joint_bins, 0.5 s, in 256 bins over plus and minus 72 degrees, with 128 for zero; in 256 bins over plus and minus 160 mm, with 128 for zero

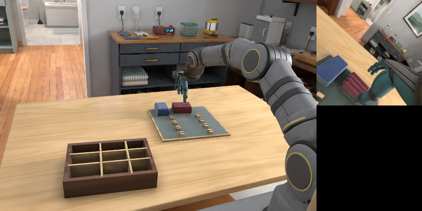R joints 10 56 14 54 -26 35 21, 704 -37 80, 0 0 -100, 98 -19 0, 65, tips 12 1 104, 18 78 106, 4 78 105. Torso joints 480. Base. Camera -178 414 503, 84 -33 -43, -34 -94 6

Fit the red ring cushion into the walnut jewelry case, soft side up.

128 131 126 131 128 123 131 181 128 130 128 128 127 128 128 124 128 128 128 128 128
